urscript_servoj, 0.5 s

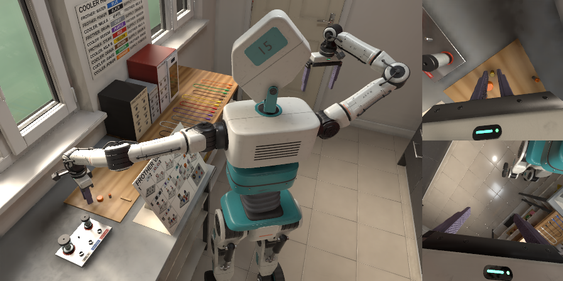R joints -4 123 34 108 -49 102 -146, 330 -345 417, 0 0 -100, 0 100 0, 128. L joints 76 106 -110 66 108 -62 -103, 158 749 36, 0 0 -100, 85 53 0, 26. Torso joints 396. Base. Camera -815 407 1156, 74 -16 -65, -19 -98 3
servoj([-0.0753, 2.1551, 0.5876, 1.8783, -0.8501, 1.7857, -2.5511]) # right
rq_move(0) # right
servoj([1.3351, 1.8502, -1.9167, 1.1500, 1.8925, -1.0848, -1.8047]) # left
rq_move(203) # left
set_torso([0.396])
set_base([0.000, 0.000, 0.0000])

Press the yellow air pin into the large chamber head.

servoj([1.3354, 1.8492, -1.9189, 1.1491, 1.8938, -1.0833, -1.8054]) # left
rq_move(255) # left
